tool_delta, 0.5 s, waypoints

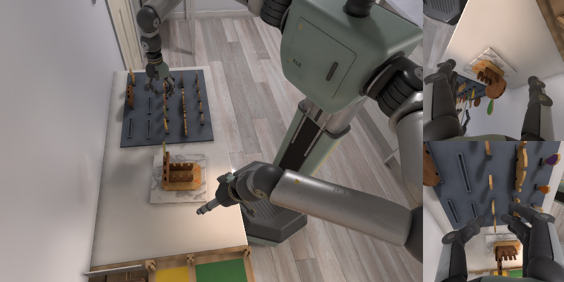R -184 777 819, 5 100 -4, 99 -5 12, 27, tips 0 -24 145, 23 35 147, 0 21 146, -23 34 147. L 49 770 338, -31 91 29, -69 0 -72, 126, tips 0 76 145, 23 -74 147, 0 -74 147, -23 -74 147. Base. Camera 954, 3 81 58, 100 -4 0

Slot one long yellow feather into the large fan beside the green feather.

R685500518499505499501t500499500i500500500m500500500r500500500 L500500500 B500500500
